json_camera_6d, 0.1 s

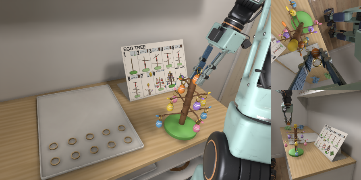R 224 -47 685, -43 81 41, 31 56 -77, 27. Base. Camera 1424, 7 -82 -57
{"arm": {"position": [0.224, -0.047, 0.685], "rotation": [0.848, 0.202, 0.490, 0.313, 0.555, -0.770], "gripper": 0.027}, "base": [0.000, 0.000, 0.000]}

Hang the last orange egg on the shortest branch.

{"arm": {"position": [0.273, -0.071, 0.701], "rotation": [0.853, 0.211, 0.478, 0.296, 0.557, -0.776], "gripper": 0.016}, "base": [0.000, 0.000, 0.000]}
